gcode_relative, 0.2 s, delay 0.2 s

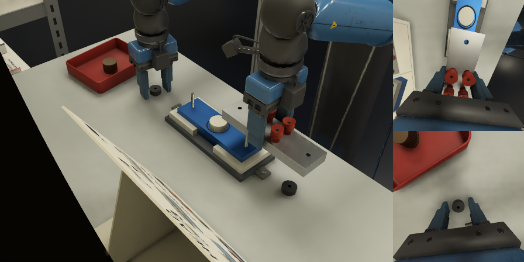R 442 -192 16, 0 0 -100, -98 22 0, 46. L 446 133 107, 0 0 -100, -100 4 1, 56. Base. Camera 920 455 608, -51 -54 -67, -73 68 1

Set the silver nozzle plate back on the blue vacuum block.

T2 G91 G1 X-0.2 Y-22.1 Z-0.6 A0.0 B0.0 C0.0 S45.8
